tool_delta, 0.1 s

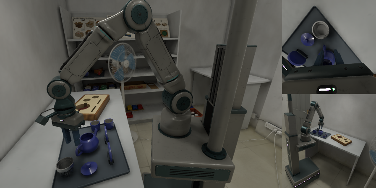R -275 377 465, 0 100 0, -95 0 31, 33. Base. Camera 1244, 0 36 93, 100 1 0

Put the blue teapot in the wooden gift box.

R504485499500501499500 B500500500
